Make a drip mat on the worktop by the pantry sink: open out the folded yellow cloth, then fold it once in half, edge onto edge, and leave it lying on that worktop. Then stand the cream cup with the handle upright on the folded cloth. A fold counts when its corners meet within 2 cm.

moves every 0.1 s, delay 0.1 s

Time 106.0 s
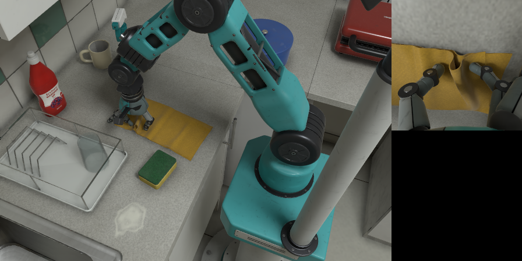C551 R459703417500600500405500531035t500475622i519584610m500525623r481581613

Rr500503497
Rr500502498
hold
hold
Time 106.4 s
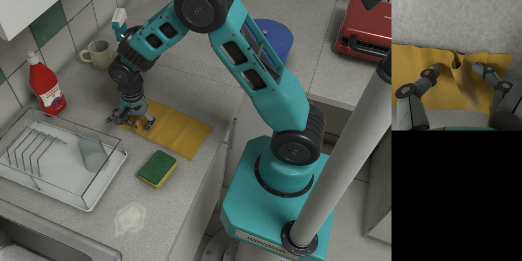C551 R459703417500600500405500531040t500472622i519586608m500527623r481585609

R499500501t500496500m500503500
R497500501t500493500m500507500
R497500501
R497501501
R498501501
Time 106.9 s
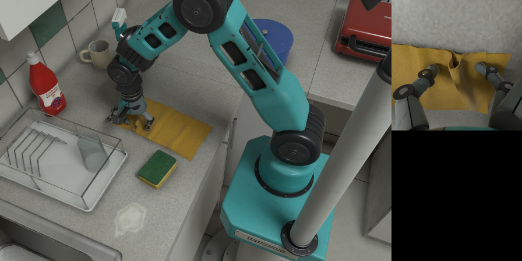C551 R458703418500600500405500531049t500468622i519586608m500532623r481586609

R498500501
hold
hold
hold
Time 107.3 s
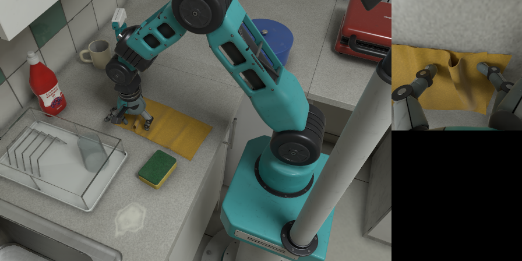C551 R457703418500600500405500531053t500466622i519586608m500533623r481586609

R499500500t500496500m500503500
R498501500
R498501500t500497500m500503500
hold
R499500501
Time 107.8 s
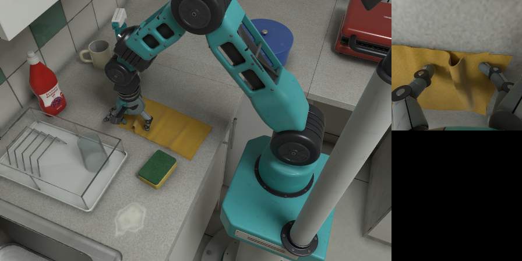C551 R457703418500600500405500531058t500463622i519586608m500536623r481586609

Rm500502500
R500500500
hold
R500498500
R500490500
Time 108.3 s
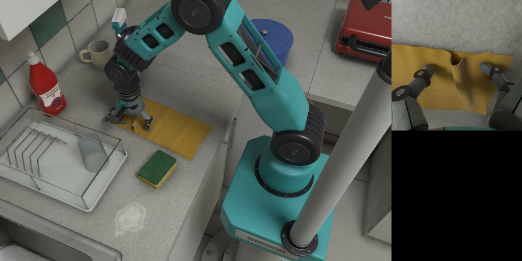C551 R457703418500600500405500531060t500462622i519586608m500537623r481586609

R500481500500502500500
R500480498500509500500m500499500
R501483497500517500500
R501489496500528500500
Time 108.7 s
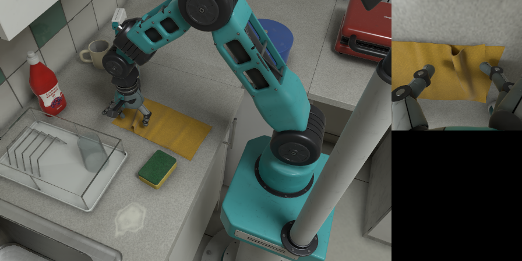C551 R457696418499600500408499540060t500462622i519586608m500537623r481586609

R501493495500537500500
R501496494500541500500
R501496494500539500500
R501498496500524499500
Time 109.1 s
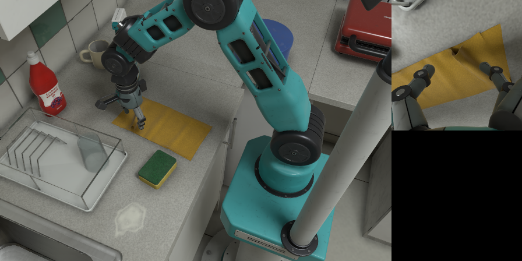C551 R457693415499600500442500581059t500462622i519586608m500537623r481586609

hold
R500500500500501500500
hold
hold
R512500498500510500500
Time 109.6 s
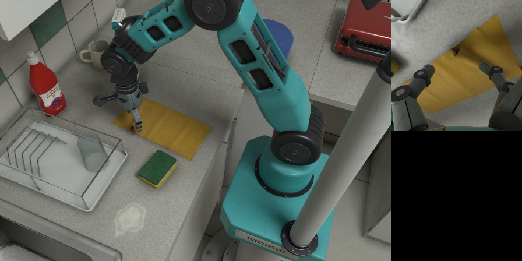C551 R457692415500600500454500589059t500462622i519586608m500537623r481586609

R525501497500521500500
R534503496500527500500
R537505496500528500500
R537507498501524500500
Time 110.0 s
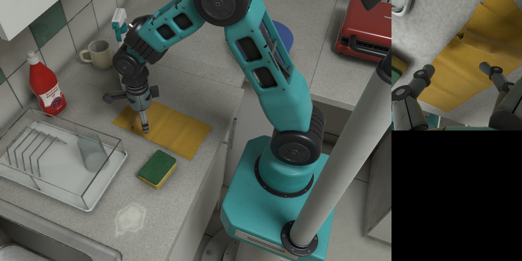C551 R466693414500600500478500597059t500462622i519586608m500537623r481586609

R535510500500519500500
R531510500500515500500
R526509500500512500500
R520510500500509500500
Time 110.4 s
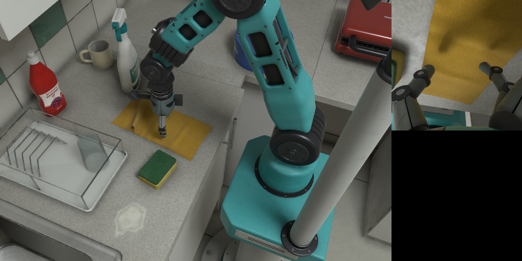C551 R481697413500600500508500600059t500462622i519586608m500537623r481586609

R514512500500506499500
R507512500500503499500
R503510500
R501506500
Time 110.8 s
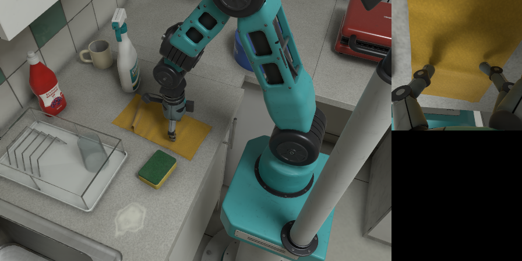C551 R488702414500600500518500598059t500462622i519586608m500537623r481586609

hold
hold
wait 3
R502501500
R507502499500499500500
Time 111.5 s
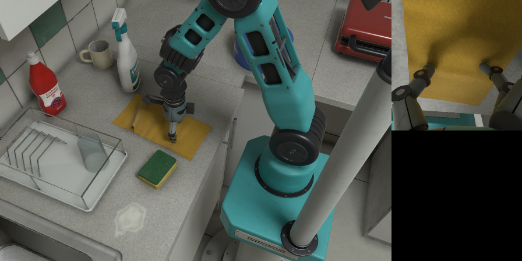C551 R488703414500600500518500598059t500462622i519586608m500537623r481586609

R511501499
R514501498500499500500
R514501498500498500500
R512501498m500501501
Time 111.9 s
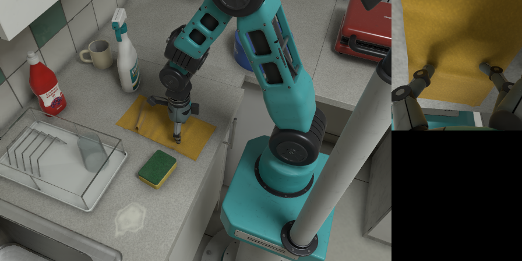C551 R492703413500600500517500599059t500462622i519586608m500536623r481586609

R509501499500499500500
R505501499
hold
hold
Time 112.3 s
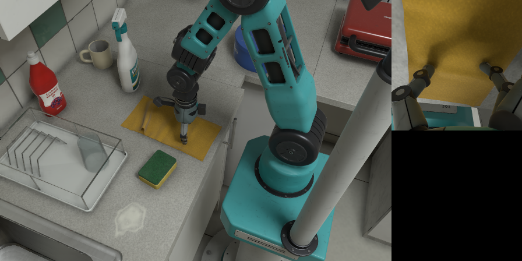C551 R496703413500600500515500599060t500462622i519586608m500537623r481586609

hold
R500496500
R500492500
hold
hold
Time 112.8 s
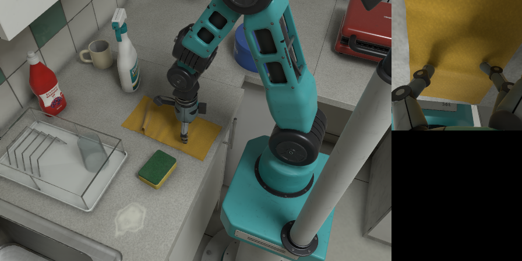C551 R496702413500600500515500599061t500462622i519586608m500537624r481586609

hold
R492490499503501500500t500503500m500497499
R483481499506502499500t500506500m500494499
R474478499508502498500t500509500m500491500
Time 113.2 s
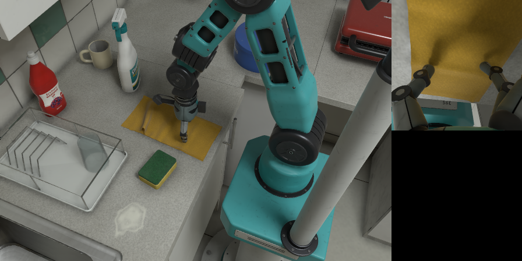C551 R494700413500600502516498599060t500462622i519586608m500537623r481586609

R467481500510501498500t500511500m500489500
R462488501511501498500t500505500m500495500
R461495503512501498500t500507499i500499502m500488498r500498501
R463498504511500498500t500501500i500501500m500499500r500501500
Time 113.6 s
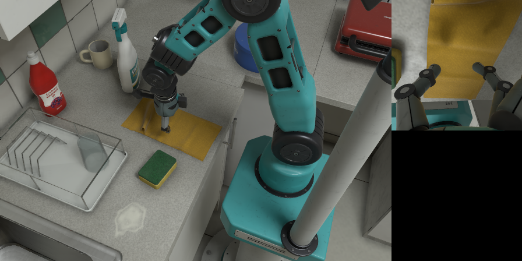C551 R481692413503599516518484597041t500471622i519586608m500527623r481586609

R468498504510500498500t500504500m500497500
R472499504509500499500t500506499i500499500m500493499r500501500
R477499502507500499500t500515496i500497502m500479493r500497503
R488499501504500499500t500501500i500501500m500500501r500500501
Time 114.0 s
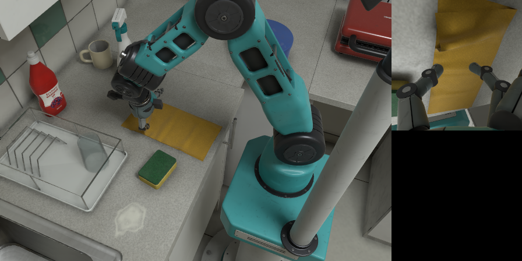C551 R467691414505595530518469594032t500475621i519586609m500522623r481586608

R496500500t500498501
hold
Rm500505501r500501499
hold
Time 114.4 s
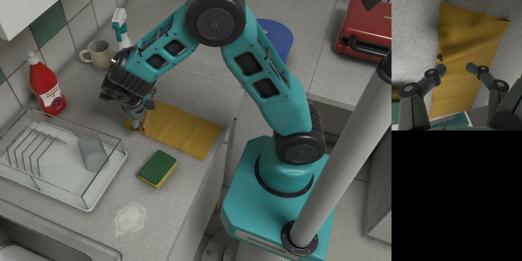C551 R464691415506594533518466592027t500478621i519586608m500520623r481585610

hold
R500507498500498500500
R500514496500497500500
R500516497
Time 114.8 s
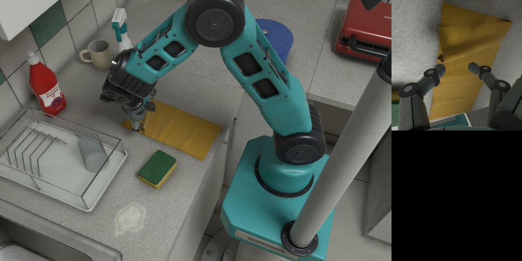C551 R464693414506594534516466593030t500477622i519586608m500522623r481585610

R500515499
R500513499
R500510500
hold
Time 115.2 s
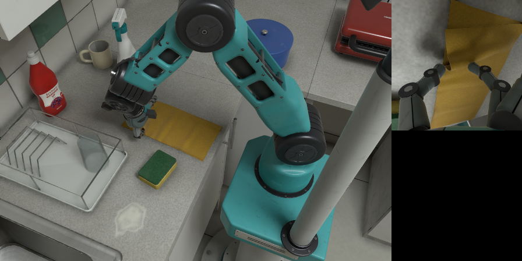C551 R464699413506594534515466593030t500477622i519586608m500522623r481585610

hold
R500500500
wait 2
R499500501
R498501502
R499501503
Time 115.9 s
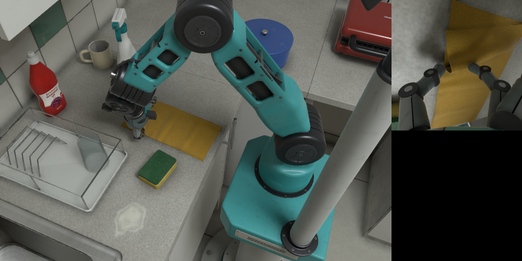C551 R463700414505594534515466593030t500477622i519586608m500522623r481585610

R500500504
R501500505
R501500505
R501500505
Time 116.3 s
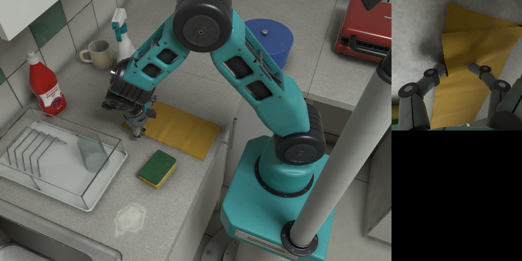C551 R463700415505594534515466593030t500477622i519586608m500522623r481585610

R501500504
hold
R500500501
hold
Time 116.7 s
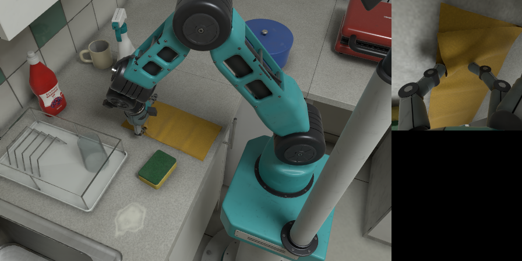C551 R464700417505594534515466593030t500477622i519586608m500522623r481585610

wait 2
R500500497
R499500494
R499500493
R499500494501500500500
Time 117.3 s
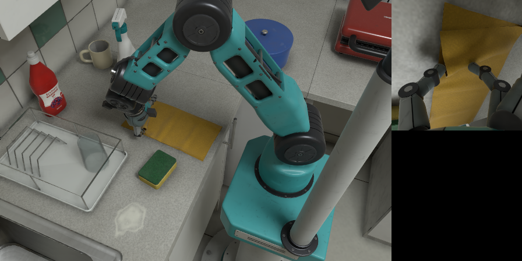C551 R463700416505594534515466593030t500477622i519586608m500522623r481585610

R500501496503500500500
R501501497506500499500
R501501498507500499500
R501501498506500499500
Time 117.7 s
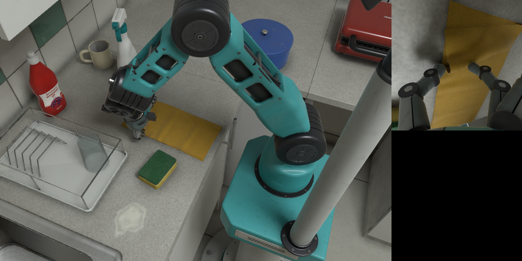C551 R464700414506592539515460591030t500477622i519586608m500522623r481585610

R501500498504500499500
R500500499
hold
hold
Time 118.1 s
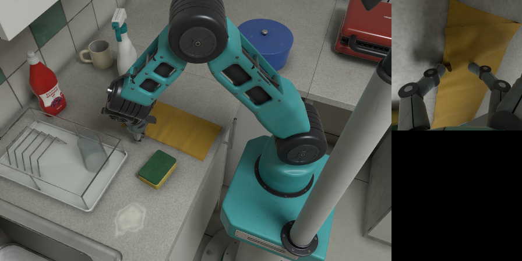C551 R464700413507590543515456589030t500477622i519586608m500522623r481585610

hold
R500500502
R501500504
R501500505
R501500504
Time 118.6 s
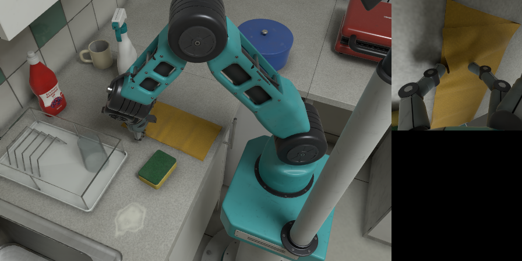C551 R464700415507590543515456589030t500477622i519586608m500522623r481585610

R501500505
R501500505
R501500503
hold
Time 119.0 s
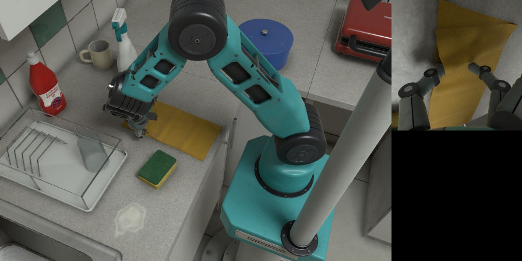C551 R464700417507590543515456589030t500477622i519586608m500522623r481585610

hold
R499500499
R497500499
R497500500
R497500501
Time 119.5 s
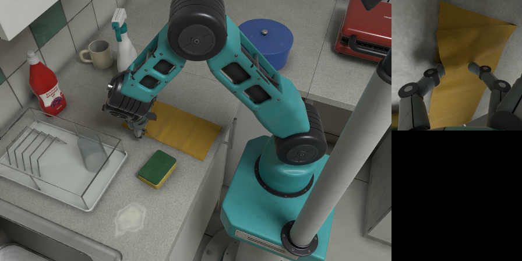C551 R464700416507590543515456589030t500477622i519586608m500522623r481585610

R498500502
R499500503
hold
hold
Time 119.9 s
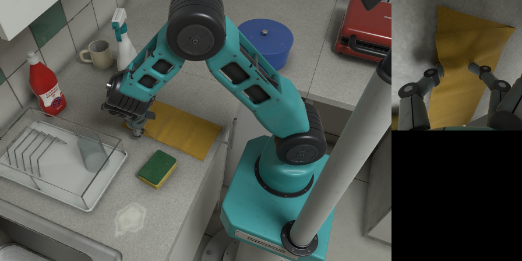C551 R463700417507590543515456589030t500477622i519586608m500522623r481585610

hold
R501500502
R501500503
R501500504
R501500504
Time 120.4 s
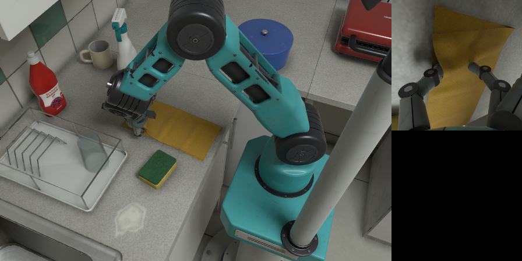C551 R463700418507590543515456589030t500477622i519586608m500522623r481585610

hold
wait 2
R499500499t500503500m500496500
R499500498t500505500m500495500
R500500497m500495500
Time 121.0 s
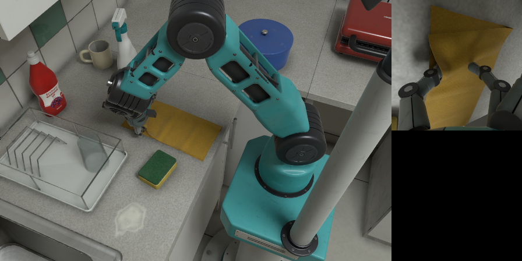C551 R463700419507590543515456589029t500477622i519586608m500521623r481585610

R500500497t500505500m500494500
R499500497t500505500m500495500
R499500497m500494500
R500500497t500505500m500494500
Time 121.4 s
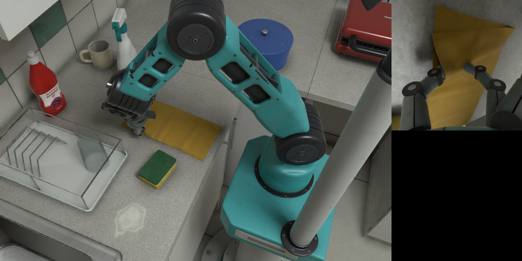C551 R463700418507590543515456589017t500483622i519586608m500514623r481585610

R500500497t500505500m500494500
Rm500494500
R499500499t500505500m500494499
Rt500505500m500494499
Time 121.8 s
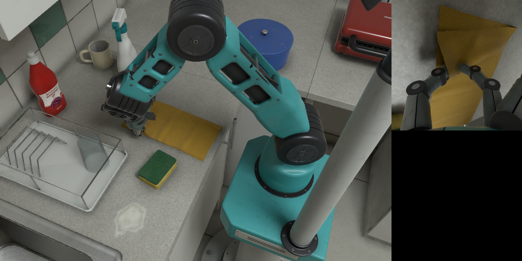C551 R463700416507590543515456589005t500488622i519586608m500508624r481585610

Rm500494500
Rt500505500
Rt500505500m500494500
Rt500506499
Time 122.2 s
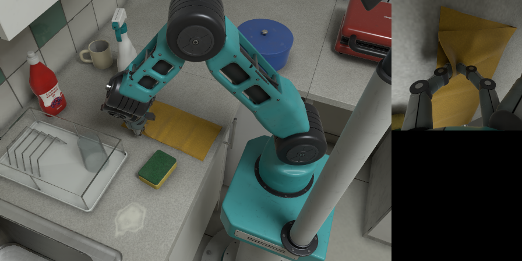C551 R463700416507590543515456589000t500491623i519586608m500505625r481585610

Rt500507497m500489495
Rt500518491i500496503m500473484r500499501
Rt500526484i500495504m500462470r500496503
Rt500528482i500495504m500460466r500494505
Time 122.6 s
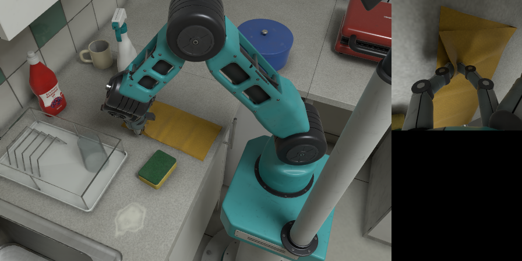C551 R463700416507590543515456589000t500492623i519584610m500504625r481584610

Ri500495504r500494504
Ri500495504r500495504
R499499500499502500500i500494504r500494504
R492494501495509501500i500494504r500494504
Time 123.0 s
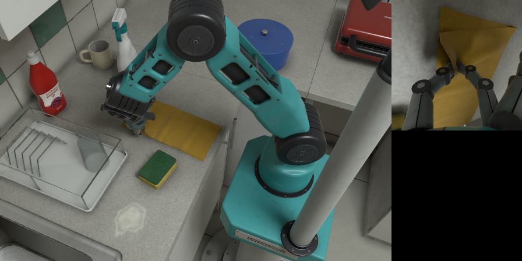C551 R463700416507590543515456589000t500492622i519579614m500504625r481578616

R488491503490515503500i500494504r500496502
R497492504487516504500i500494503r500497502
R509494504485514505500i500494503r500497502
R516495504485515507500i500494503r500497502
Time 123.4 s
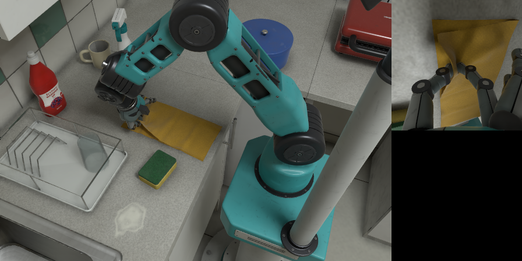C551 R461697417510596527534471589000t500492622i519571619m500504625r481573619

R518495505485517508500r500499500
R521494507486519509500i500496502
R520494508488519508500r500499500
R512496505492512505500r500497501
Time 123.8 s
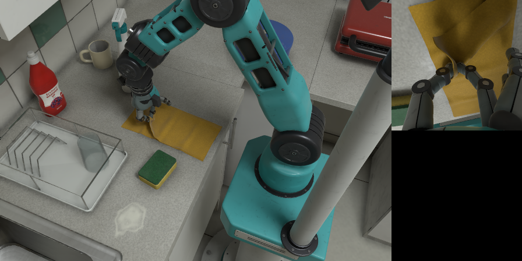C551 R469695419503600505559494581000t500492622i519566621m500504625r481570620

R504499502497504502500r500496502
Rr500496502
hold
R502500501500502500500
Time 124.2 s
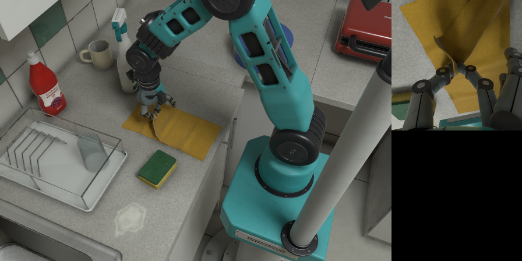C551 R471694420500600500564500577000t500493622i519565622m500504625r481566622

R510497506500511500500
R518494511500521500500
R522495514500525500500
R523497515500525500500
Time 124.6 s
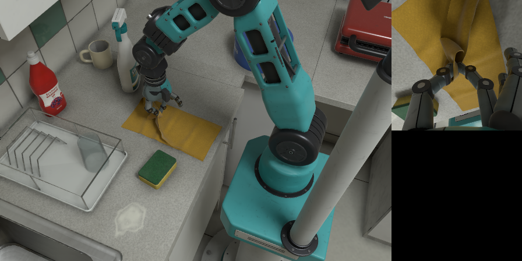C551 R476693424500600500579500562000t500494622i519565622m500505625r481565622

R521500517500517500500
R519500519500509499500
R517501521
R515501522
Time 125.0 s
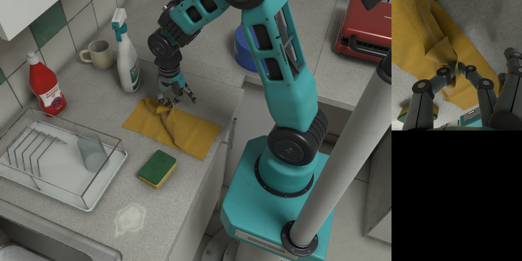C551 R485692431500600500590500543000t500494622i519565622m500504625r481565622

R513501523
R511500525
R508501526
R506501527500499501500
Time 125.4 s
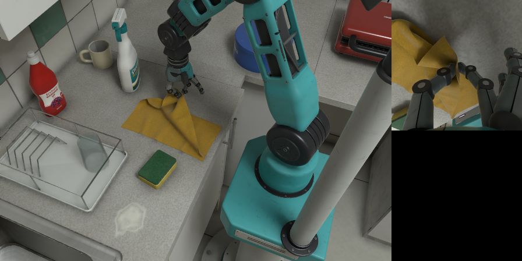C551 R490693442500600500590500543000t500494621i519565622m500504625r481565622

R503501527500493500500
R501500525500488500500t500525484
R500500515500492500500
hold
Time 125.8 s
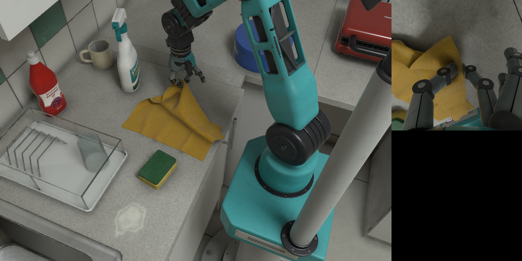C551 R491693453500600500585500553000t500494621i519565622m500504625r481565622

hold
R500500500
hold
R500500500500499500500
R499501507500494500500
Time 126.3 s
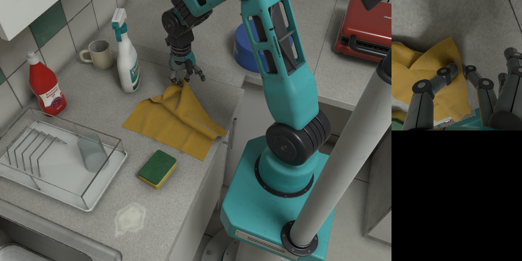C551 R491693453500600500584500554000t500494621i519565622m500504625r481565622

R497503516500488500500
R497506522500484500500
R496509523500482500500
R494511522500482500500
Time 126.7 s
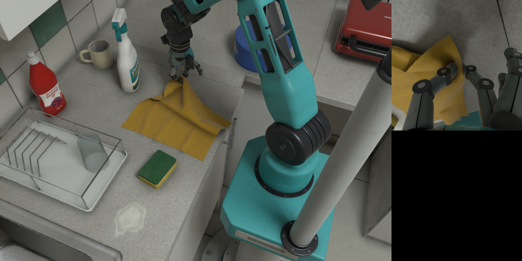C551 R490695460500600500573500568000t500495621i519565622m500505625r481565622

R493512520500483500500
R491511519500484500500
R490510518500485500500
R493507513501489500500
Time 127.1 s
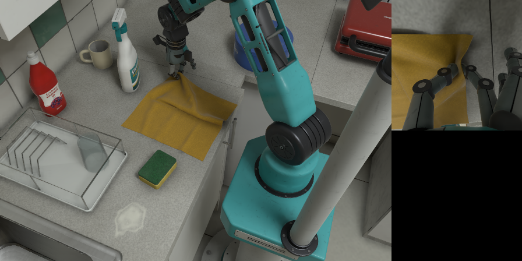C551 R486700469500600500553500585000t500495621i519565622m500505625r481565622

R497503506
hold
hold
hold
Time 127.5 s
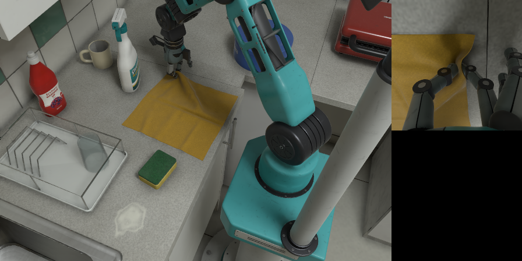C551 R485701471500600501547499588000t500495621i519565622m500505625r481565622

hold
hold
R500502500499500500500t500521486i500501500m500462469r500501499
R501503501t500505495i500508496m500481486r500508496
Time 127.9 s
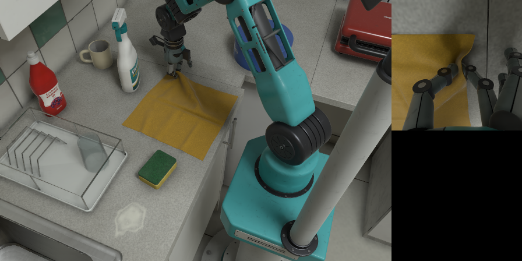C551 R485701471500600501547499588000t500495621i519565622m500504625r481565622

R501502502t500482501i500512494m500513498r500517490
R501501503t500470501i500516490m500530498r500515490
R501501503t500468501i500513491m500533498r500513490
R502500503t500478500m500522499
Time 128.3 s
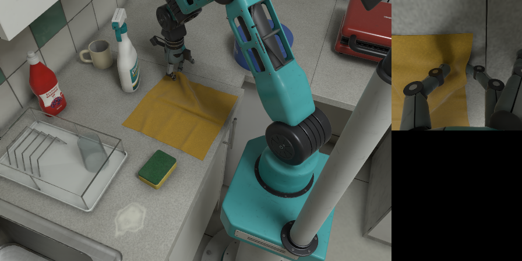C551 R486702472500600500548500588027t500479622i519579614m500521624r481580614

R502499503t500490499i500505496m500509499
R501498503t500496500
R501494503t500499500
R501491502i500501499
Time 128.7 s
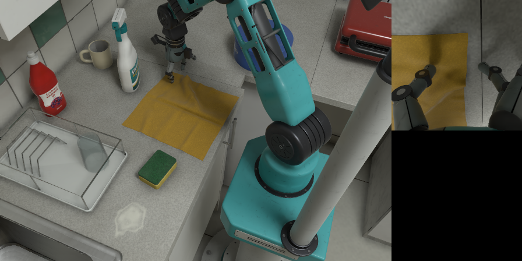C551 R486701473500600500547500588056t500464622i519585609m500535623r481586609

R501493501
hold
Ri500501499
hold
R500498500500502500500
